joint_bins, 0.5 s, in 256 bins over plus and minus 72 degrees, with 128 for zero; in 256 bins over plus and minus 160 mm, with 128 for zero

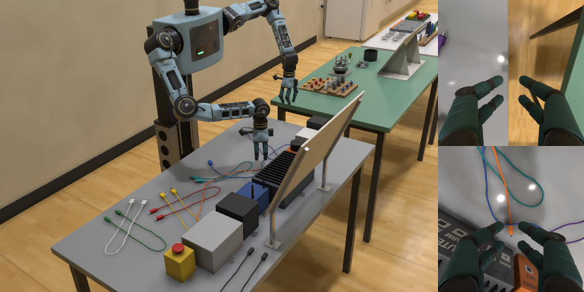R joints 33 16 -59 81 36 -88 -75, 438 -59 80, 0 -1 -100, -58 81 -1, 22, tips 19 -19 131, 19 19 131, -19 19 131, -19 -19 131. L joints -30 100 -18 115 74 -43 -56, 296 426 119, 0 -1 -100, 0 100 -1, 24, tips 19 20 131, 19 -20 131, -19 -21 131, -19 21 131. Torso joints 864. Base. Camera 1325 -1427 1051, -55 68 -49, 79 61 -6

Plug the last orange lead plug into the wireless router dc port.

128 127 127 127 127 127 129 51 128 128 128 128 128 128 128 128 128 128 128 128 128 128 127 126 130 130 125 56 128 128 128 128 128 128 128 128 128 128 128 128 128 128 132 128
